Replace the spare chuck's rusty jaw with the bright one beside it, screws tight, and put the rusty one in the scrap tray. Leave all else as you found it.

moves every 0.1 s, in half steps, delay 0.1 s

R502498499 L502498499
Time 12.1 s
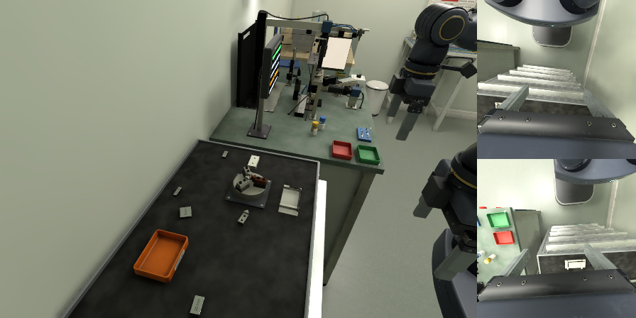C537 R599582397500600500475500403110e677534396 L580591317500600500476500403110e628531256

B504498496
B513494487
B527489475
B539484464
B547479455
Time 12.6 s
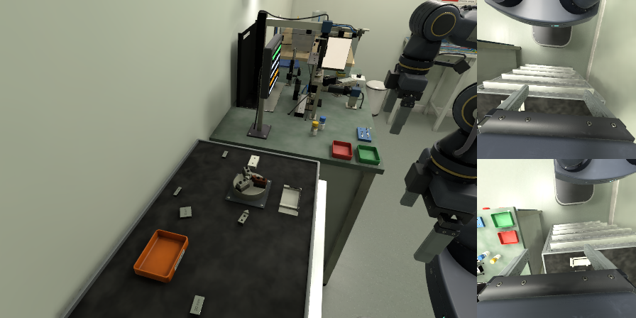C537 R596581407500600500469500405110e673534402 L572590330500600500469500405110e616531266

B553475449
B555475447
B556475447
B551477451
B542481460
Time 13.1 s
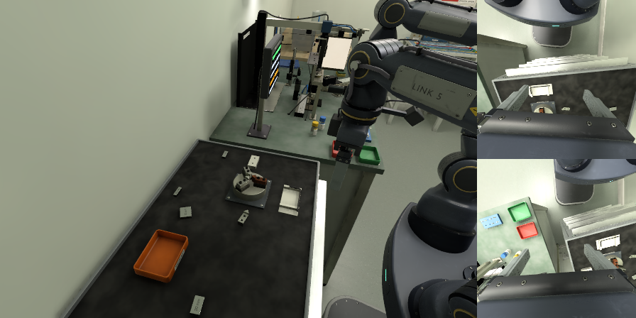C537 R591582445500600499450500413110e667534421 L551591373500600500451500413110e585531298

B531487471
B518493483
hold
hold
hold
